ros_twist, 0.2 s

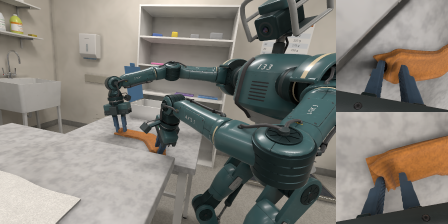R 588 -194 887, -19 7 -98, -91 37 20, 24. L 442 -9 885, 9 -43 -90, 16 -88 44, 24. Base. Camera 558 571 1177, -22 -94 -25, -97 21 9

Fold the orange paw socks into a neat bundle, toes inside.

right_twist: {linear: {x: 0.007, y: 0.005, z: 0.065}, angular: {x: -0.02, y: 0.00, z: -0.02}}
right_gripper: {position: 0.024}
left_twist: {linear: {x: -0.009, y: 0.036, z: 0.067}, angular: {x: 0.00, y: 0.00, z: 0.00}}
left_gripper: {position: 0.024}
cmd_vel: {linear: {x: 0.000, y: 0.000}, angular: {z: 0.00}}
